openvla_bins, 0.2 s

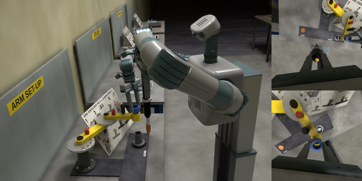R -3 103 1488, 18 93 31, 69 -34 63, 49. L 48 15 1153, 7 91 41, -20 -39 90, 32. Base. Camera 985, -7 -91 -41

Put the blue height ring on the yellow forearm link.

129 134 131 128 128 128 69 128 128 128 128 128 128 36 128 128 128
